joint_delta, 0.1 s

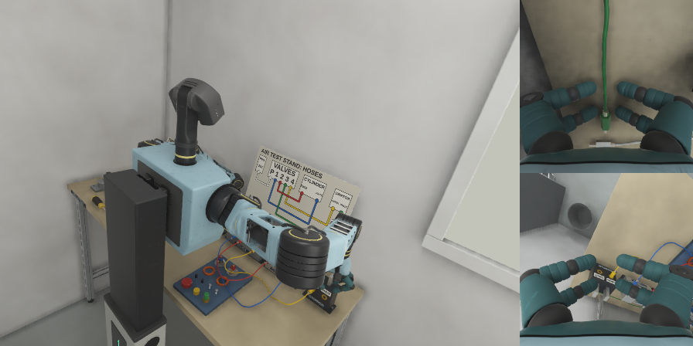R joints 57 122 -66 132 -81 76 72, 270 -450 220, 0 0 -100, -50 87 0, 22, tips 19 -19 109, 19 19 109, -19 19 109, -19 -19 109. L joints 77 31 -113 59 96 -58 29, 553 247 -7, 0 -1 -100, -100 -1 0, 22, tips 19 19 109, 19 -19 109, -19 -19 109, -19 19 109. Torso joints 828. Base. Camera -439 -681 856, 72 57 -39, 66 -73 15

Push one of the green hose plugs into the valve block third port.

R500499501500500501500501t500500500i500501500m500500500r500500500 L499499500498500501499491t500495500i500505500m500505500r500495500 B500500500
